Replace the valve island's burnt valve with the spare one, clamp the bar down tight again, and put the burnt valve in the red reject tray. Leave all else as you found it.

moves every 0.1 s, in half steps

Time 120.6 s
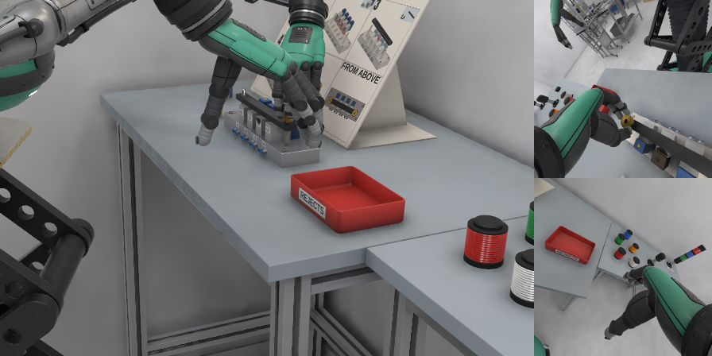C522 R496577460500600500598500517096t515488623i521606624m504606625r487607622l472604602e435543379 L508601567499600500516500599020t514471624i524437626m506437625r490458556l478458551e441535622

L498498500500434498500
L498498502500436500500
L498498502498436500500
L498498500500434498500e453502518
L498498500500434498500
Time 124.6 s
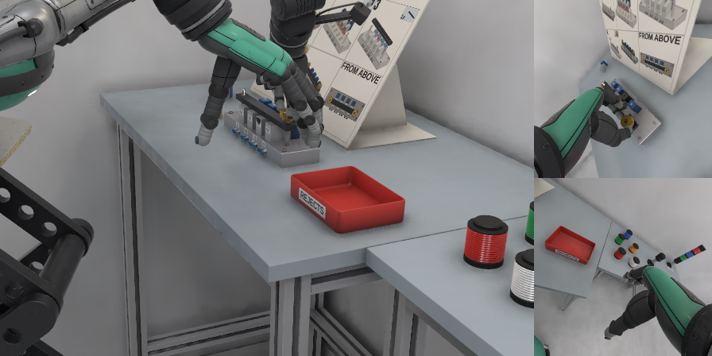C522 R496577460500600500598500517096t515488623i521606624m504606625r487607622l472604602e435543379 L508600567500600501518501402020t515471624i523436626m506437625r489457556l478458551e462529604

Lt501500500i500499500m500499500
Lt501501500
Lt501502500i500498500m500499500
Lt501502500i499498500m500498500
Lt501504500i499496500m500496500
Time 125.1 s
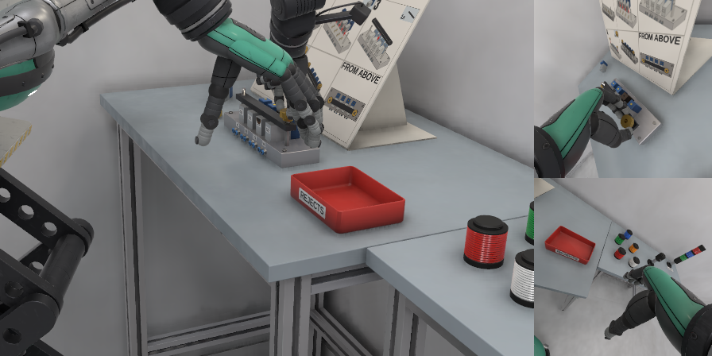C522 R496577460500600500598500517096t515488623i521606624m504606625r487607622l472604602e435543379 L508600567500600501518501402025t515474624i523433626m506434625r489457556l478458551e462529604

Lt500505500i500494499m500493500r500502503l501502504
Lm500495500r500501503l500501503
Li501498499r500502506l501502506
Lm501500500
L498500500498520500500l500500503
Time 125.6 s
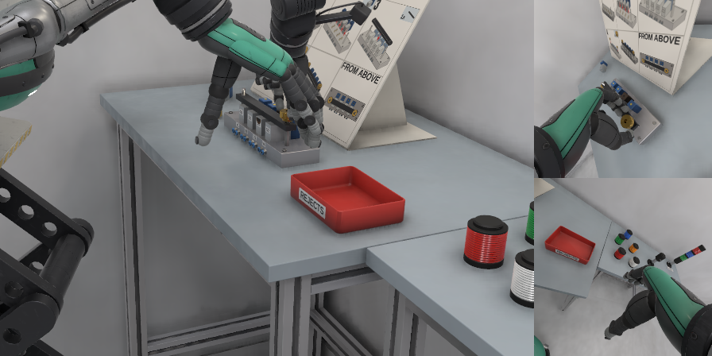C522 R496577460500600500598500517096t515488623i521606624m504606625r487607622l472604602e435543379 L508600567500600501518501402035t515478624i524428625m506428625r490459562l478461556e462529604

L498502500498548500500r500500502l500500502e482488518
L500502502500564500500r500500502
L498500502500568500500
L498500500500570500500r500500502l501500501
L500500500500570500500l501500501e459494536
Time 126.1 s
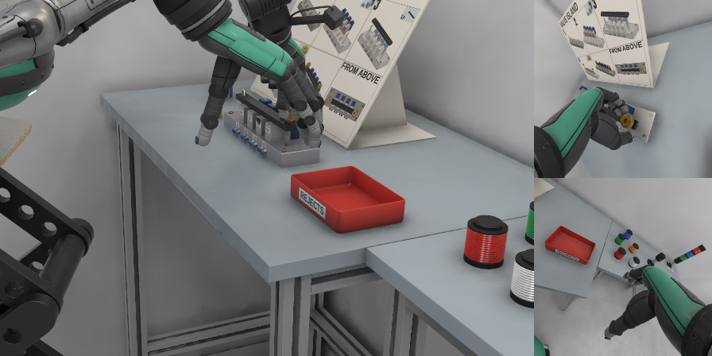C522 R496577460500600500598500517096t515488623i521606624m504606625r487607622l472604602e435543379 L508601567500600500466500406035t515479624i524428625m507428625r490459564l478461558e455527611

L500502500500568500500
L498500500500568498500r500501501
L498502502500568498500
L498502502500570500500e432532546
L500502502498570500500
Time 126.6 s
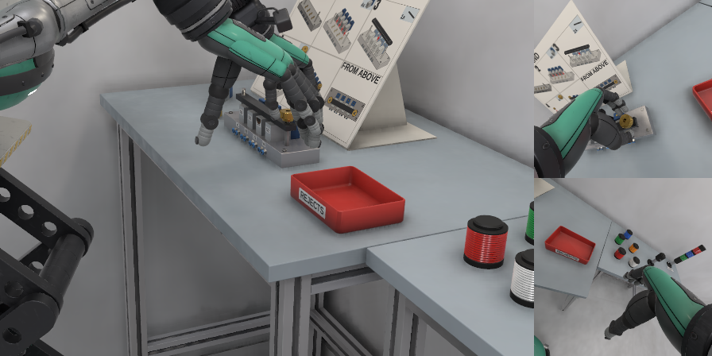C522 R496577460500600500598500517096t515488623i521606624m504606625r487607622l472604602e435543379 L508601567500600501417500444035t515479624i524428625m507428625r490460566l479461559e441530621

L500502502498568500500
L500502502500568500500
L500502500500568500500
L500502500498570500500
L500500502498570500500
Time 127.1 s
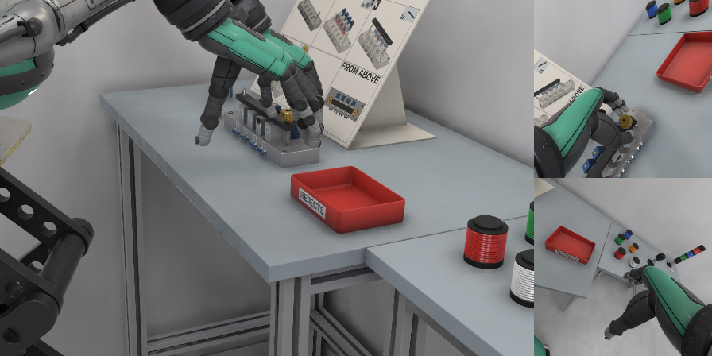C522 R496577460500600500598500517096t515488623i521606624m504606625r487607622l472604602e435543379 L508602567500600501400500504035t515479624i524428625m507428625r490460566l479461559e425537628

L500500502498568500500
L500502502498568500500
L502500502498548500500
L502500500498522500500
L502500500
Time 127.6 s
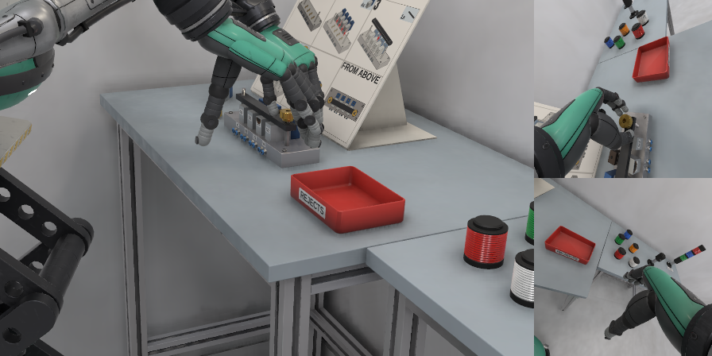C522 R496577460500600500598500517096t515488623i521606624m504606625r487607622l472604602e435543379 L508602567501600500413500549035t515479624i524428625m507428625r490460566l479461559e421539629

L500500500
Lm500501500
Lt500496500i500504500m500505500
hold
Lt500496500m500505500
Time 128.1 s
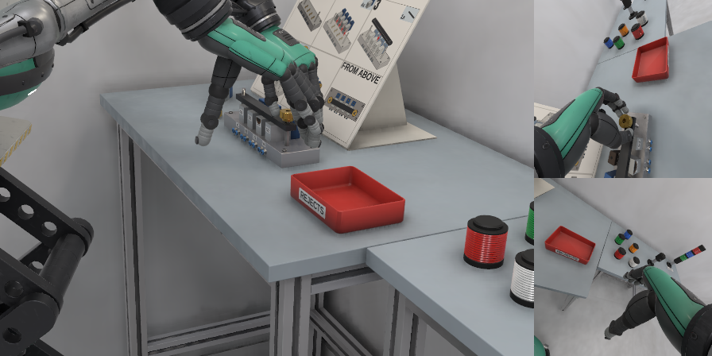C522 R496577460500600500598500517096t515488623i521606624m504606625r487607622l472604602e435543379 L508602567500600500413500549028t515475624i524432625m507433625r490460566l479461559e421539629

Lt500497500i500504500m500505500
Lt500497500m500505500
Lt500497500i500504500m500505500
Lt500501500i500504500m500500499
Li500504500m500499499
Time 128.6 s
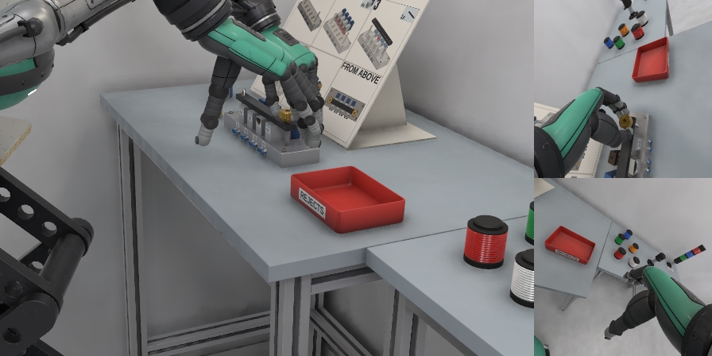C522 R496577460500600500598500517096t515488623i521606624m504606625r487607622l472604602e435543379 L508602567500600500413500549024t515475624i524436625m507436626r490460566l479461559e421538629

Lt500498500i500499500m500503499
Lt501490498i499503499m499507498r500499499l500500499
Lt501484496i499505498m499509497r500500497l500500497
Li499506498l501500497
L498500500500486500500i499506498m500508497r500500497
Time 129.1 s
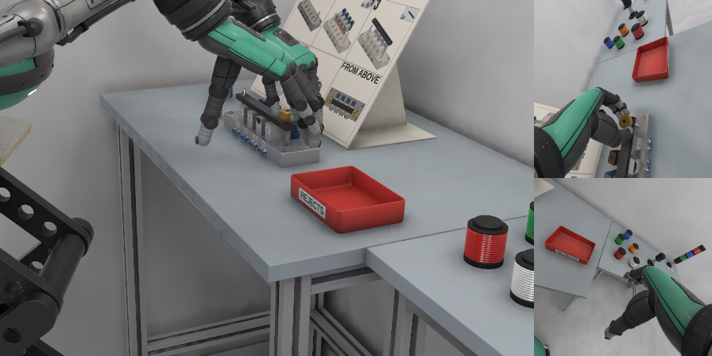C522 R496577460500600500598500517096t515488623i521606624m504606625r487607622l472604602e435543379 L508602567500600500413500548021t515473624i524437625m506437625r490460563l479461557e421539629

L498498500500466500500r500500497l501499498
L498498500500454500500l500500498
L500498500500452500500t501485496i499507498m500509497r500500497l500500498
L500498500500452500500t501483495i499508497m499510496r500499497l500500498
L498496498500452500500t501481495i499509498m499511496l500499498
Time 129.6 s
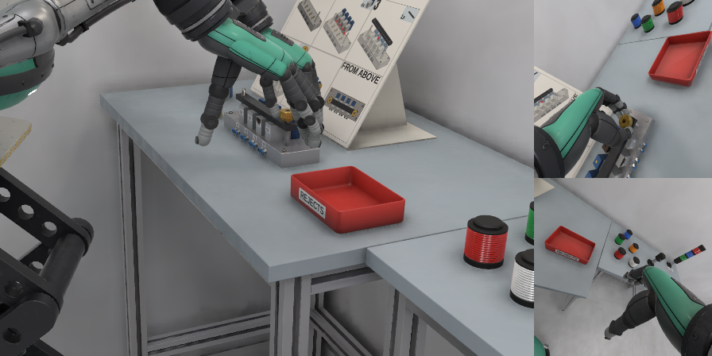C522 R496577460500600500598500517096t515488623i521606624m504606625r487607622l472604602e435543379 L508602567500600500400500510020t515472624i524437625m506437625r490460559l479460554e423538629

L498496498502452500500r500499497l500499498
L498498498502452500500l500499498
L498498498500452500500i498509497r500499498
L500498500500452500500e542484485
L500498500500452500500
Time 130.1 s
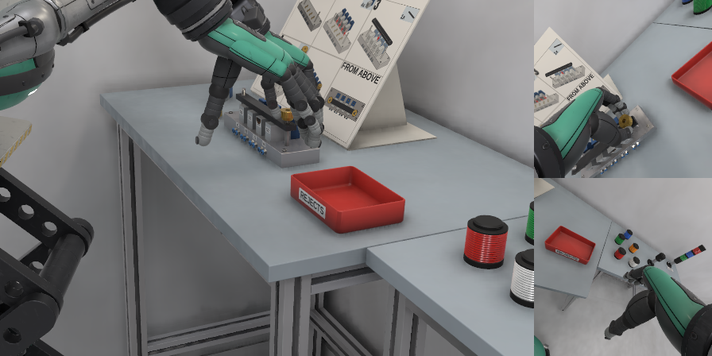C522 R496577460500600500598500517096t515488623i521606624m504606625r487607622l472604602e435543379 L508602567501600500406500467020t515472624i524437625m506437626r490458557l478459551e432536626

L500496500502452500500m500512495r500498499l500499499
L498496498502452502500
L500498498500454502500e547484474
L500500500500466500500
L498498500
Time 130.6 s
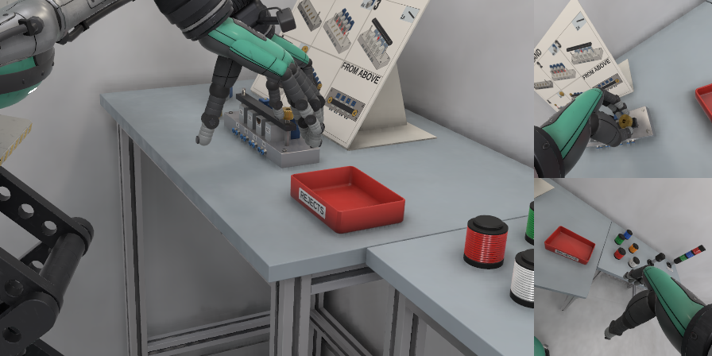C522 R496577460500600500598500517096t515488623i521606624m504606625r487607622l472604602e435543379 L508601567500600500424500435020t515472624i523437625m506437625r490457556l478458550e443532621

hold
hold
L500496500t500482494i499508497m500511495
L500494500t500484495i499507498m500510496
L500490500t500485495
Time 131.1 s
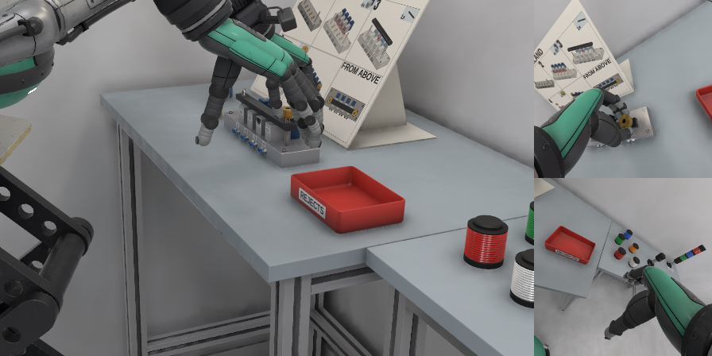C522 R496577460500600500598500517096t515488623i521606624m504606625r487607622l472604602e435543379 L508601567500600500424500435020t514472624i524437625m507437625r490457556l478458550e443532620

L500488500t500485496i499506499
L500486500m499509496
L500484500t500486496i499505498
L500484500t501486496i499505498
L500484498
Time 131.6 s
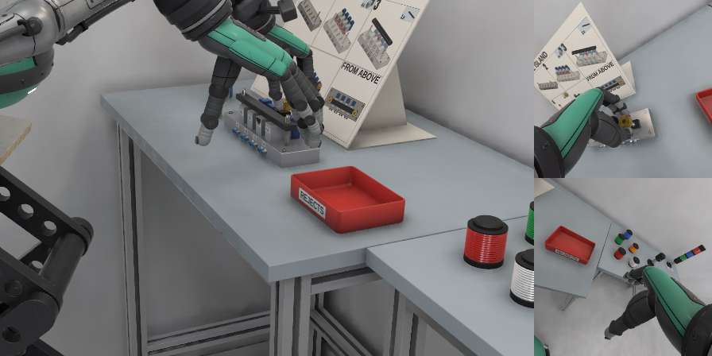C522 R496577460500600500598500517096t515488623i521606624m504606625r487607622l472604602e435543379 L508597567500600500424500435021t514473624i523437625m506437625r490457556l478458550e443532621

L502488490500508500500
L504490480500516500500
L505492470500520500500
L502496462500522500500
L501508451500522500500e524494485
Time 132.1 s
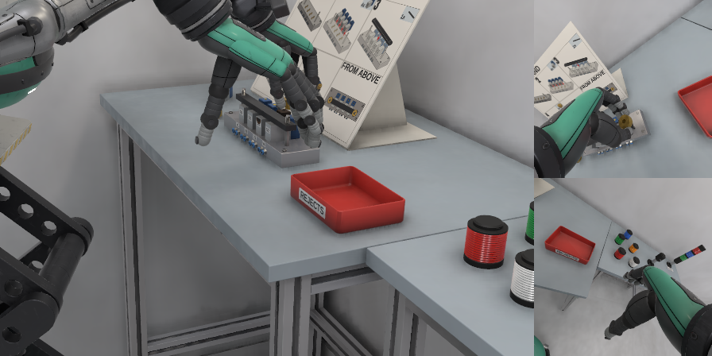C522 R496577460500600500598500517096t515488623i521606624m504606625r487607622l472604602e435543379 L509595560500600500415500447021t514473624i523437625m506437625r490457556l478458550e444531620

L499522442500520500500e533496479
L499538442500520500500e536504477
L497550450500520500500e534510475
L494562464498520500500e525516481
L495562474498522500500
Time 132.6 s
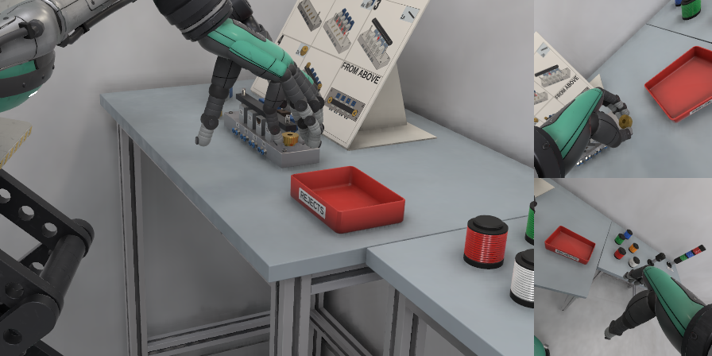C522 R496577460500600500598500517096t515488623i521606624m504606625r487607622l472604602e435544379 L509608547500600500407500464021t514473624i523437625m506438625r490457556l478458550e453532614

L497554487498522500500
L497544495500520500500
L498532500500520500500
L500526500500520500500
L500516500
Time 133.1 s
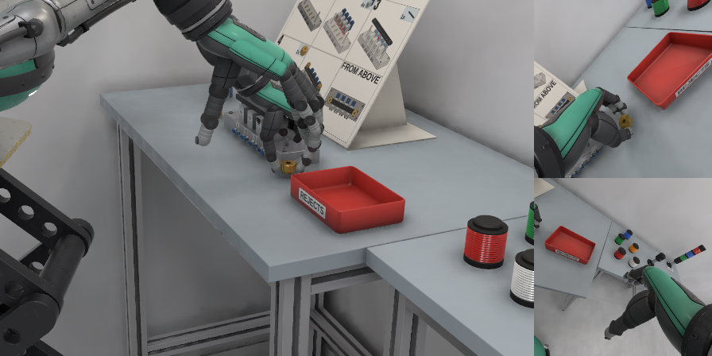C522 R496577460500600500598500517096t515488623i521606624m504606625r487607622l472604602e435543379 L509618546500600501402500482021t514473624i523437625m506437625r490457556l478458550e453536614

L500510500
L500504500
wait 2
L500500500
L500502500t500490497i500503499m500507497
Lt500496499i500501500m500502499
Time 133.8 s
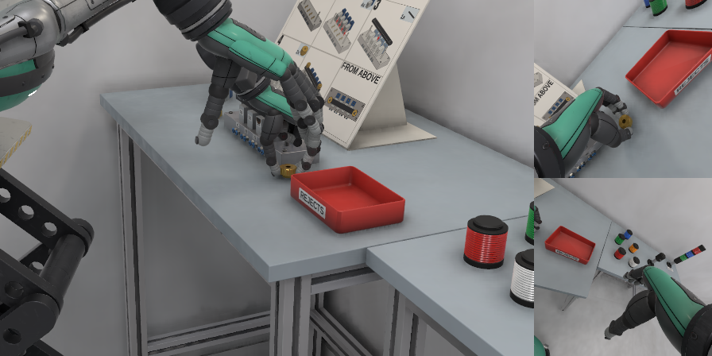C522 R496577460500600500598500517096t515488623i521606624m504606625r487607622l472604602e435543379 L509619546500600500402500482021t514473624i523437625m506437625r490457556l478458550e453537614

Lt500501500i500499500m500499500
Lt500501500m500499500
Lt500502500i500498500m500498500
Lt500502500i500497500m500498500
Lt500505500i500494500m500493500r500501501l500501501
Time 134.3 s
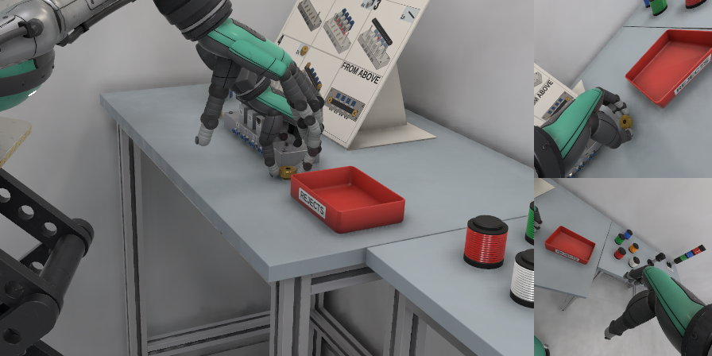C522 R496577460500600500598500517096t515488623i521606624m504606625r487607622l472604602e435543379 L509619546500600500402500482026t514476624i524435625m506435625r490457556l478458550e453537614

Lt501506500i500492500m500491500r500501502l501503503
Lt501504500r500502506l500501504
Lr500501504l501501506
Li500498500r500502506l501501505
Lr500501505l500500503
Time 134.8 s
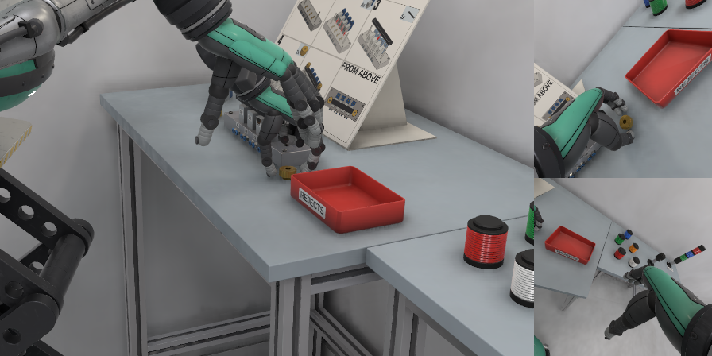C522 R496577460500600500598500517096t515488623i521606624m504606625r487607622l472604602e435543379 L509619546500600500402500482040t515481624i524427625m506426625r490459561l479460557e453537614

Ll500500502
Ll500500502
Lr500500501
L498498500
L498492500
L500482500
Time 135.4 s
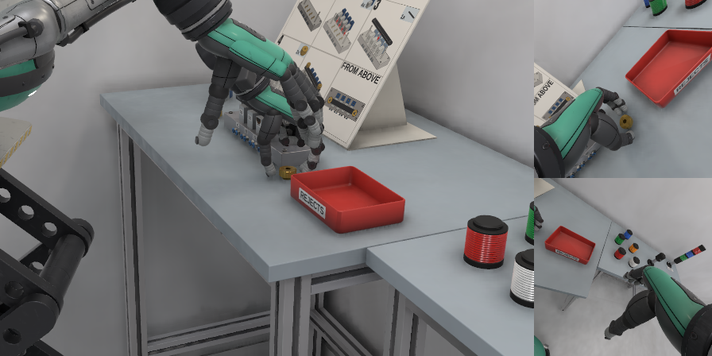C522 R496577460500600500598500517096t515488623i521606624m504606625r487607622l472604602e435543379 L508619546500600500402500482040t515481624i524426625m506426625r490460566l478461559e453537614

L500470500
L500464498500504500500e490480508
L500470500500518500500e480482514
L500480500500530500500
L500486502500538500500
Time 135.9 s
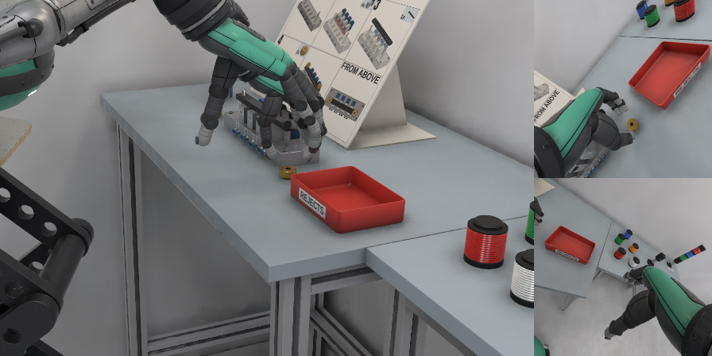C522 R496577460500600500598500517096t515488623i521606624m504606625r487607622l472604602e435543379 L509612546500600500400500493040t515481624i524426625m506426625r490460566l478461559e449534617

L500486502500540500500t500498500i500502500m501503500
L500484502498540500500t500495500i500504500m501505500
L500482502498540500500m500505500
L499482504500540500500t500499500i500501500m500501499
L499480504500540500500t500496499i500501500m500502499
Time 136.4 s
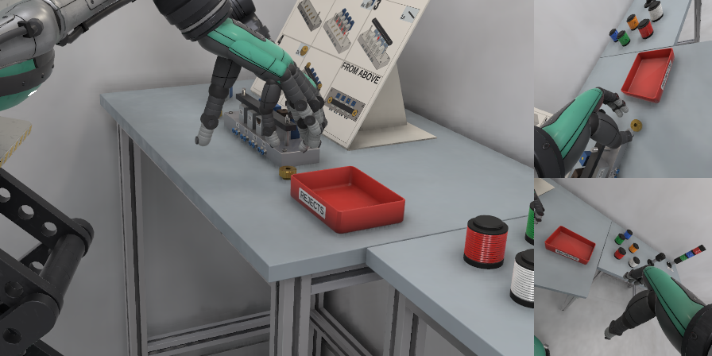C522 R496577460500600500598500517096t515488623i521606624m504606625r487607622l472604602e435543379 L508608546500600500404500529032t515477624i524429625m506431625r490460566l478461559e440534622

L499480506500538500500t500499500m500501500
L498478508500538500500t500497500m500502500
L498478508500540500500t501493499i500503499m500504499r500500498l500500498
L500478510500540500500t500500501i500501500m500499500r499500500l501500500
L499478512500540500500t500498500m500501500
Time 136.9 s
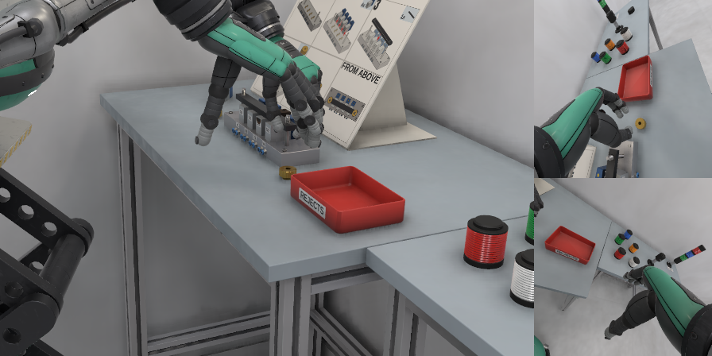C522 R496577460500600500598500517096t515488623i521606624m504606625r487607622l472604602e435543379 L508602548500600500420500561024t516471624i524432624m506434624r490460565l479461558e435533625

L498478518500540500500t499504501m500497501r500500501l500500501
L496480526500540500500
L497480532500540500500
L498482538500540500500
L497484540500540502500
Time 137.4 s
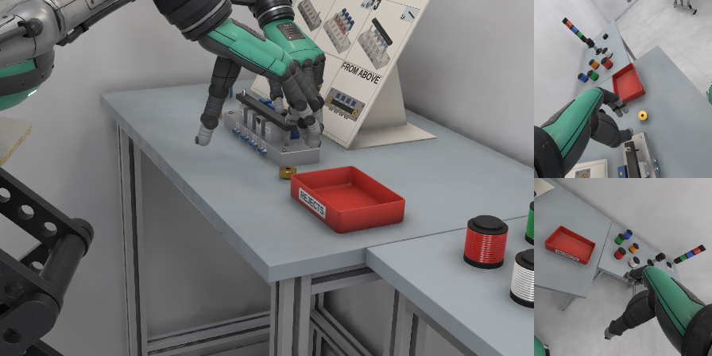C522 R496577460500600500598500517096t515488623i521606624m504606625r487607622l472604602e435543379 L507597555501600500447500585029t515475624i524431625m506431625r490460566l478461559e430534627

L497488542500542502500
L495494540500542500500
L493498539500540500500
L491498539500540500500
L491500539500540500500
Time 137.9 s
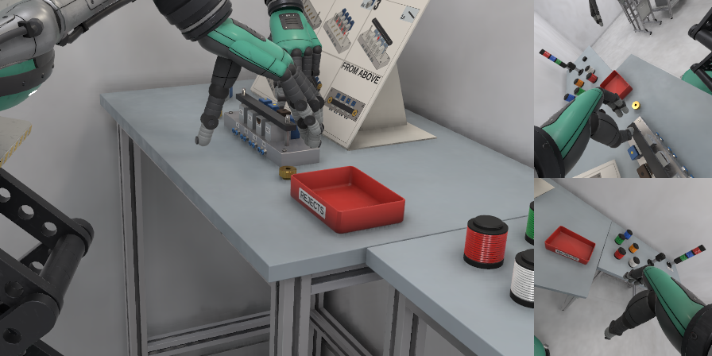C522 R496577460500600500598500517096t515488623i521606624m504606625r487607622l472604602e435543379 L506595566500600499481501598029t515475625i524431625m506431625r490460566l478461559e430536627

L489502539502540500500
L489502539502540500500
L490502537502540500500
L490502535500538500500
L491502533500538502500e516492493
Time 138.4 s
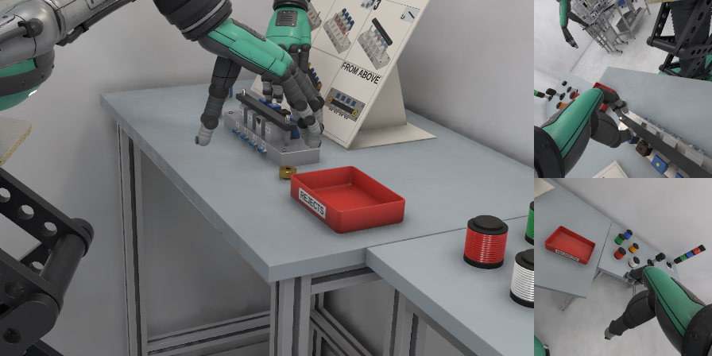C522 R496577460500600500598500517096t515488623i521606624m504606625r487607622l472604602e435543379 L503596576501600500517500599029t515475625i524431625m506431625r490460566l478461559e433536626

L492502529502540502500e521492490
L492502527502540500500e521492490
L493504523502540500500
L493504521500540500500
L494508519500540500500
